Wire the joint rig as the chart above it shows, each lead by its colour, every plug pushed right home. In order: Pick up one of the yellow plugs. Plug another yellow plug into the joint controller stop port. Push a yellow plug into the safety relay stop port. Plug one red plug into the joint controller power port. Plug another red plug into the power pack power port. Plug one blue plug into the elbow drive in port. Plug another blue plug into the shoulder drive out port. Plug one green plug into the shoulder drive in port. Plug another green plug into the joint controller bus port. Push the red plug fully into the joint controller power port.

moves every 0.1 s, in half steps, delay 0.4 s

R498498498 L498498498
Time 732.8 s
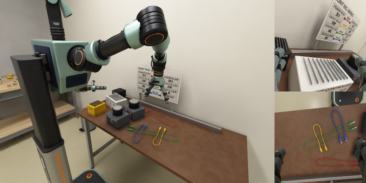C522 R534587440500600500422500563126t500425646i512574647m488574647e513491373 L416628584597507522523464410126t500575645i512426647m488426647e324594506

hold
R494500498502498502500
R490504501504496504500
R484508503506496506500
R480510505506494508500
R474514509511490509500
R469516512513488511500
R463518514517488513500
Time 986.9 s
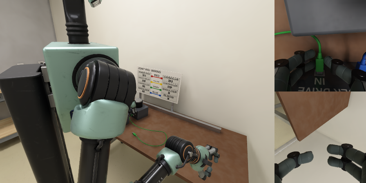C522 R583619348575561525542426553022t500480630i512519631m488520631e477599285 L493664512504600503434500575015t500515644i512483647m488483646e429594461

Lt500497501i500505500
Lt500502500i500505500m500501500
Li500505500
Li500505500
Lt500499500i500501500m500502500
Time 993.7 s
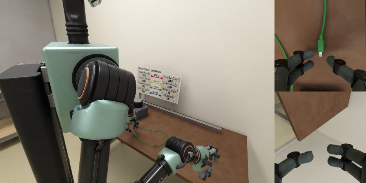C522 R583619348575561525542426553022t500480630i512519631m488520631e477599285 L496666461514598511423518438022t500521645i512481647m488481646e418605417

L512508499477496525500t500499500i500501500m500501500
L508506500485498515500t500496499i500503499m500503499
L502508500t500501501i500499501m500500501
L500516500
L498520500
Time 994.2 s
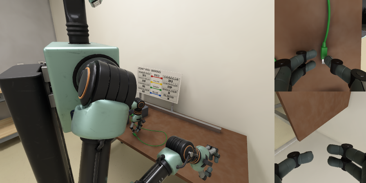C522 R583619348575561525542426553022t500480630i512519631m488520631e477599285 L502669461488599490425485436012t500515645i512486647m488485646e439604429

L496512496i500499500
L490512493
L487512491
L487512491t500502501
L489512491
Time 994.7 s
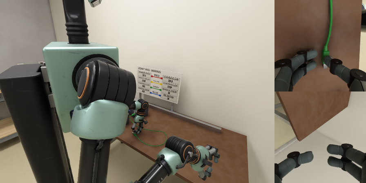C522 R583619348575561525542426553022t500480630i512519631m488520631e477599285 L503672461482597483427475437011t500515645i512486647m488486647e446602432

L490512493
L488512493
L488512493
hold
L496504498
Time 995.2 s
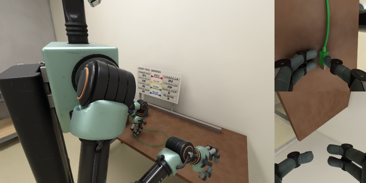C522 R583619348575561525542426553022t500480630i512519631m488520631e477599285 L501673459481597483427475437012t500515645i512486647m488486647e444603431

Lt500498500
hold
Lt500497500
Lt500497499
Li500503500
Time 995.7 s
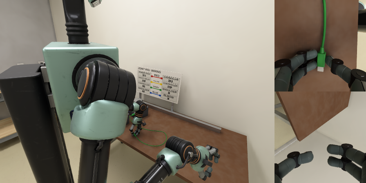C522 R583619348575561525542426553022t500480630i512519631m488520631e477599285 L500674458482597483427475437013t500517646i512487646m488487646e442604430

Lt500496499i500501500m500501500
Lt500493498i500503499m500503499
hold
L496504498502500500500
L496502498508500492500
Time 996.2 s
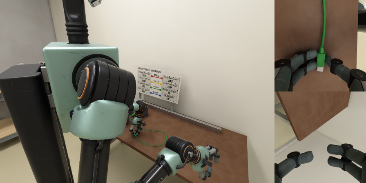C522 R583619348575561525542426553022t500480630i512519631m488520631e477599285 L500674458482597484427476436013t500516646i512486646m488486646e442604430

L496502498515500483500
L496502496519500481500
L494504496517500479500
L494504496513500483500
L496504496509498489500
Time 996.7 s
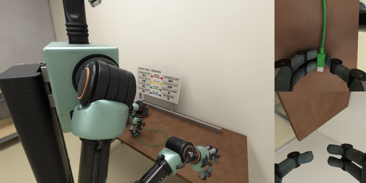C522 R583619348575561525542426553022t500480630i512519631m488520631e477599285 L500674458484598486426479436011t500516646i512487646m488487646e440604428

hold
hold
L498504500
hold
Lt500493497i500505498m500506498
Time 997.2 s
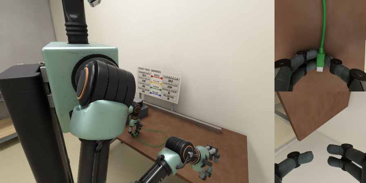C522 R583619348575561525542426553022t500480630i512519631m488520631e477599285 L499674458499600499425499434011t500515646i512487646m488486646e431605421

L498502500t500484493i500512495m500513495
L498496500t500475487i500520491m500520491
L500484500t500472484i500522490m500522490
L500472500
L498468498
L498472498
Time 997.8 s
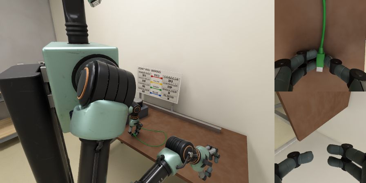C522 R583619348575561525542426553022t500480630i512519631m488520631e477599285 L499674458499600499425499434010t500514646i512487646m488487646e431605421

L498482500
hold
L498498500
hold
L498494502
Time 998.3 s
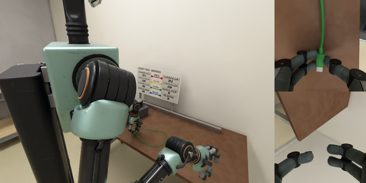C522 R583619348575561525542426553022t500480630i512519631m488520631e477599285 L499668458500600499425500434008t500513645i512487646m488487646e430605420

L499474514504502492500
L500450532509502482500t500473485m500522489
L499430550515500475500
L497416564519502471500
L496420574526510469500
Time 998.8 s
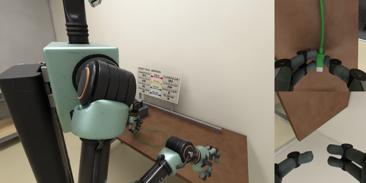C522 R583619348575561525542426553022t500480630i512519631m488520631e477599285 L499667458500600499425499434008t500513645i512487646m488487646e430605420

L492428579534520470500
L488434583543528478500
L484444583549530485500
L478456581556532497500
L470462582561534509500
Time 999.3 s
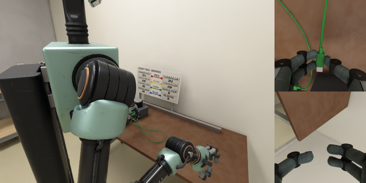C522 R583619348575561525542426553022t500480630i512519631m488520631e477599285 L500649473523596514426527439008t500513645i512487646m488487646e415603432

L464470578559532523500
L460476574558528533500
L454484571554526545500
L449490565547522552500
L445494561537520558500
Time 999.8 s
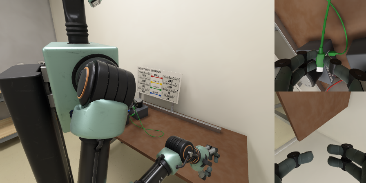C522 R583619348575561525542426553022t500480630i512519631m488520631e477599285 L497636494540581543418552477008t500513645i512487646m488487646e396593448

L441496559527518565500
L437500553515518565500
L431506552504518568500
L426510548489518563500
L426512544477518555500
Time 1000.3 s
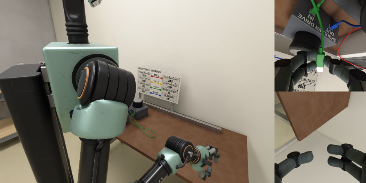C522 R583619348575561525542426553022t500480630i512519631m488520631e477599285 L483631517524566571403510523008t500513645i512487646m488487646e393588453

L424516540466518546500
L428520536460516530500
L434520532455516518500
L437522527454514510500
L443528525454508500500
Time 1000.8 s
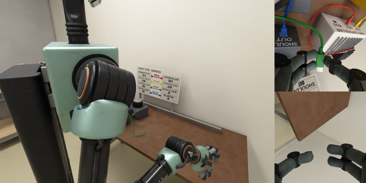C522 R583619348575561525542426553022t500480630i512519631m488520631e477599285 L466633530499571570417460539008t500513645i512487646m488487646e391577467

L447532525454504494500
L455538522460502492500t500474486i500522489m500523489
L465544518465502490500
L475552511471502489500
L484556507479502489500
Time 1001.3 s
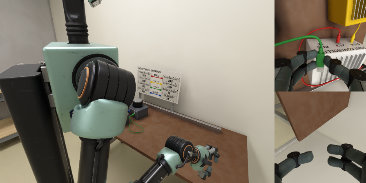C522 R583619348575561525542426553022t500480630i512519631m488520631e477599285 L446641540491593535435467568008t500513645i512487646m488487646e389552484

L490554505483502491500
L494548504488500493500
L496538502492500494500
L496530500494500496500
L496514498
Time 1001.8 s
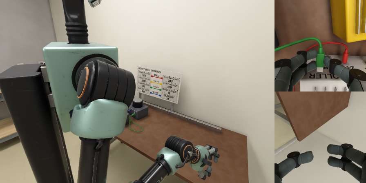C522 R583619348575561525542426553022t500480630i512519631m488520631e477599285 L438654544500600505434496575008t500513645i512487646m488488646e396565481

hold
L498496498
hold
hold
hold
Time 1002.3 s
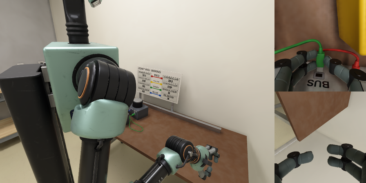C522 R583619348575561525542426553022t500480630i512519631m488520631e477599285 L437664545505600496434506575008t500513645i512487646m488488646e407573480

hold
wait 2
L504498500502504502500
L508498504504506504500
L508498504
L506498502
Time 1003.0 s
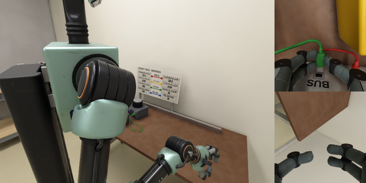C522 R583619348575561525542426553022t500480630i512519631m488520631e477599285 L437664545505600496434506575008t500513645i512487646m488488646e406573480

L504498502
L504498502
L504496504
L504496504
L504498504
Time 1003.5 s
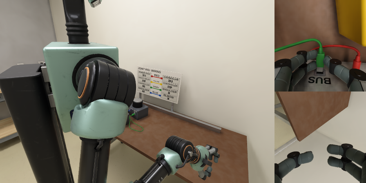C522 R583619348575561525542426553022t500480630i512519631m488520631e477599285 L439664546503600498436503577008t500513645i512487646m488488646e408574480

L506498504
L508498504
L508498506
hold
hold
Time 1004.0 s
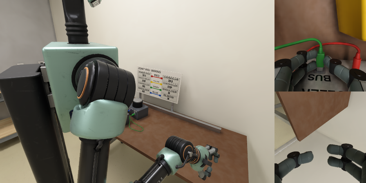C522 R583619348575561525542426553022t500480630i512519631m488520631e477599285 L440664547503600498436503577008t500513645i512487646m488488646e411574480

hold
L502498500t500487494i500512495m500512495
L498498498t500499500i500501500m500501500
L496500496504500500500t500501500i500499500m500499500
L492500492506500500500t500502500i500497500m500497500
L489500489508500498500t500502500i500497500m500497500
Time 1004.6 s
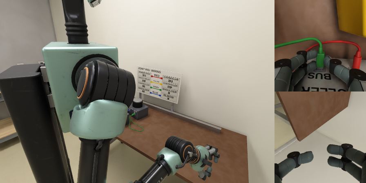C522 R583619348575561525542426553022t500480630i512519631m488520631e477599285 L441664547503600498436503577008t500513645i512487646m488488646e413574481

L489500489508500498500
L494498492t500501500
Li500500499
Lt500501500
Lt500501500i500499500
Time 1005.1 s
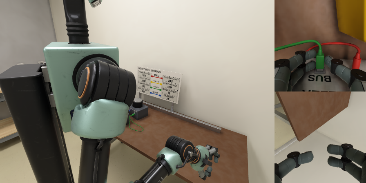C522 R583619348575561525542426553022t500480630i512519631m488520631e477599285 L440664547503600502436501577015t500516646i512484646m488484646e407574479

Lt500502500
Li500499501m500499500
L498496496i500499501
hold
L500496496
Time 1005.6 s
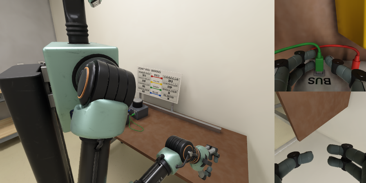C522 R583619348575561525542426553022t500480630i512519631m488520631e477599285 L439664546504600504436500577017t500517646i512484645m488483646e404573479

hold
hold
hold
Lt500494500i500505500m500504500
hold
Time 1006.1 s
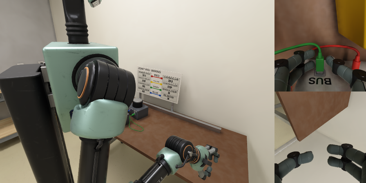C522 R583619348575561525542426553022t500480630i512519631m488520631e477599285 L439664546504600504436500577020t500519646i512482647m488482646e404573479

Li500505500m500504500
Lt500494500i500505500m500504500
Lt500500499i500505500m500499500
Li500503500m500499500
Lt500487494i500509496m500509496
Lt500476489i500516492m500518493
Lt500469483i500522488m500524489
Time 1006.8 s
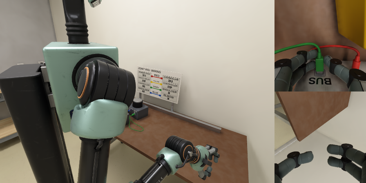C522 R583619348575561525542426553022t500480630i512519631m488520631e477599285 L439664546504600504436500577011t500514646i512487647m488485647e404573479

Lm500523490
hold
hold
L500496498500504500500
L498496500500508500500
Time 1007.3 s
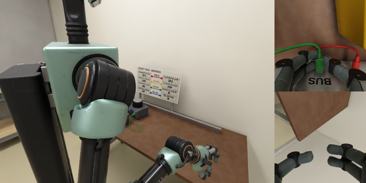C522 R583619348575561525542426553022t500480630i512519631m488520631e477599285 L439664546504600504436500577007t500512645i512489647m488486646e404573479

L502498502
L506498504
L508496506
L510496507
L515496509
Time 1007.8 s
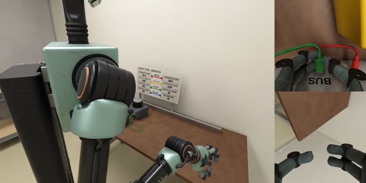C522 R583619348575561525542426553022t500480630i512519631m488520631e477599285 L439664546504600503438500579006t500511645i512489646m488487646e404573479

L517496511
L519496511
L519494513
L519494513
L519496513
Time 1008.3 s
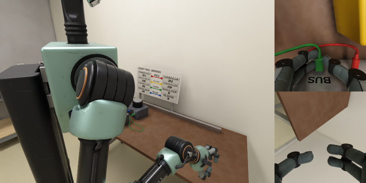C522 R582619348575561525542426553022t500480630i512519631m488520631e477599285 L439664547503600502439500579006t500511645i512489646m488486646e407574479

hold
hold
L508498504
L504498498
L500500494
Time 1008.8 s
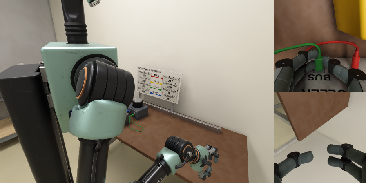C522 R582619348575561525542426553022t500480630i512519631m488520631e477599285 L440664547503600502439500579006t500511645i512489646m488486647e409574480

L495500490
hold
hold
hold
L500498494t500475486i500519491m500520491
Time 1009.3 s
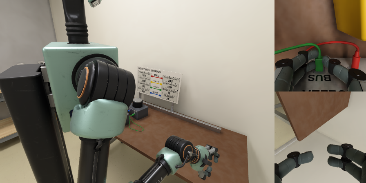C522 R583619348575561525542426553022t500480630i512519631m488520631e477599285 L440664547504600503439500579006t500511645i512489646m488486647e407574479

L502498498500500500500t500488493i500509495m500510495
Lt500503499i500497499m500499499
Lt500509501i500492500m500495500
L500496498t500509501i500491501m500494500
L500492498t500507501i500493501
L498482498t500502500i500498500m500498500
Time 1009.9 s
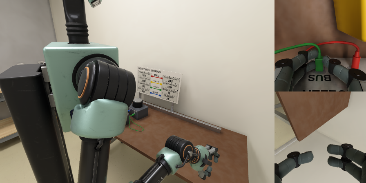C522 R583619348575561525542426553022t500480630i512519631m488520631e477599285 L440664547504600503439500579008t500512645i512489646m488486646e406574479

L498472498
L498462498m500501500
L498460498
L498464498
L500472496
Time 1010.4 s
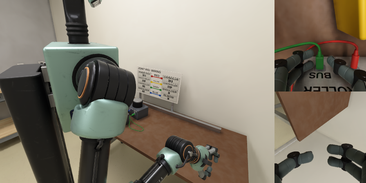C522 R583619348575561525542426553022t500480630i512519631m488520631e477599285 L440662547504600503439500579023t500521645i512480646m488480646e405573479

L500484496
hold
hold
hold
L504498494 B501501502
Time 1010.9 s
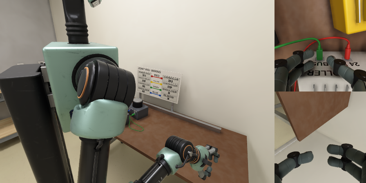C522 R583619348575561525542426553022t500480630i512519631m488520631e477599285 L440654547504600504439500579022t500521645i512481646m488481646e399567481

L509498487500502500500 B503503505
L515498483500504500500 B506505508
L521498479500506500500 B508507511
L525500477500506500500 B510509513
L527500477500504500500 B510510513
L527498475500504500500 B510509514
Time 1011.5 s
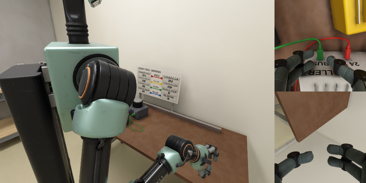C522 R583619350575561526541426553022t500480630i512519631m488520631e478599286 L440653546504600504439500579022t500521645i512481646m488481646e398566482

L523496475500506500500 B509508513
L519496475 B508507511
L515496481500504500500 B506506509
L509496487 B504504506
hold
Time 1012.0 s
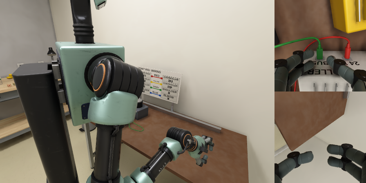C522 R586619365574561530539426555022t500480630i512519631m488520631e483599294 L440654547504600504439500579022t500521645i512481646m488481646e393567485

hold
hold
L488494507
L479494519500498500500t500496499i500503500m500503500
L470496530t500499500i500501500m500501500
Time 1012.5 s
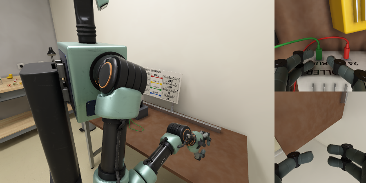C522 R587619371573561531537426556022t500480630i512519631m488520631e487599299 L440654547504600503439500579022t500521645i512481646m488481646e391568486

L462500534500496500500t500495499i500503499m500503499
L464506534t500501500i500500501m500499500
L468510532502496500500t500501501i500500501
L477512521502496500500t500502501
L485512513
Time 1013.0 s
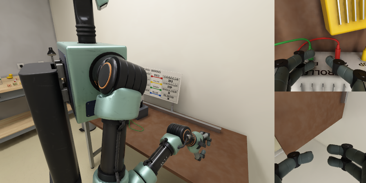C522 R587619370573561531538426556022t500480630i512519631m488520631e486599299 L435653552504600503438500578019t500519645i512482646m488483646e391567487

L492506506
hold
hold
hold
L500506498
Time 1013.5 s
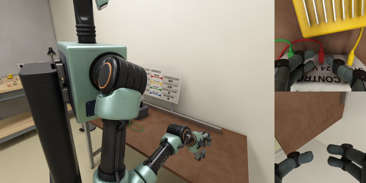C522 R587619371573561531537426556022t500480630i512519631m488520631e486599299 L428657559504600503436500577020t500519646i512482647m488482646e396569488

L502516498
L502522498
L500524498
L500520496
L500514496
L500508498500500500500
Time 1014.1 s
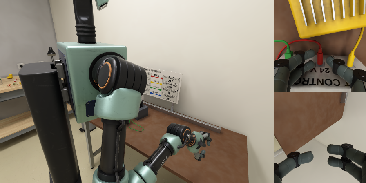C522 R587619370573561531537426556022t500480630i512519631m488520631e486599299 L428658559504600504436500577020t500519646i512482647m488482646e399571488

L498504498
hold
hold
hold
hold
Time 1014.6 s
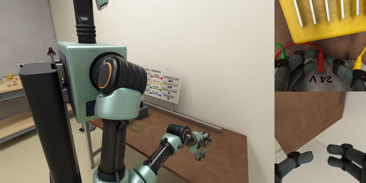C522 R587619371573561531537426556022t500480630i512519631m488520631e486599299 L428664559504600504436500577020t500519646i512482647m488482646e403574488

Lt500495500i500506500m500504501
hold
Lt500495500i500506499m500505500
Lt500495500i500506500m500506500
Lt500495500i500506500m500506500
Lt500500499i500502500m500503500
Lt500492496i500506497m500506497
Lt500481492i500514494m500514494
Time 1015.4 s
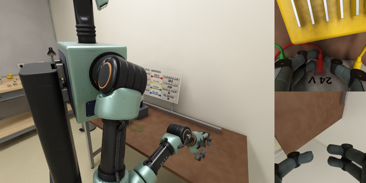C522 R587619371573561531537426556022t500480630i512519631m488520631e486599299 L428664559504600504436500577011t500515646i512488647m488485647e403574488

Lt500475488i500518491m500518491
Lm500518492
hold
hold
L502496500500502500500
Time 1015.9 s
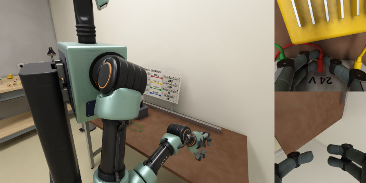C522 R587619371573561531537426556022t500480630i512519631m488520631e486599299 L428664559504600503436500577006t500513646i512491647m488489647e403574488

L506496502500504500500
L508496506
L510496507
L514494507
L517494509
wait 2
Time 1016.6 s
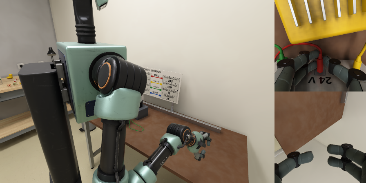C522 R586619370573561531537426556022t500480630i512519631m488520631e486599299 L428664560504600503437500578005t500512645i512491647m488489647e405574488

hold
L508496502
L504498498
L498498494
L495498490
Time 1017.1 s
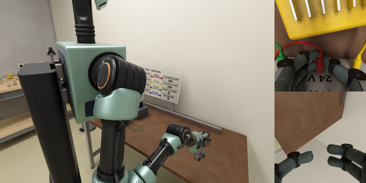C522 R586619370573561531537426556022t500480630i512519631m488520631e486599299 L429664560503600503437500578005t500512645i512491647m488488647e407575489

hold
hold
hold
L496498492
L493498490
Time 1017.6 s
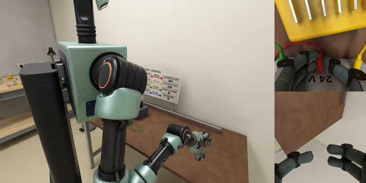C522 R587619371573561531538426556022t500480630i512519631m488520631e486599299 L429664560504600504437500578005t500512645i512491647m488489647e404574488

hold
hold
hold
L498498494
L502498496
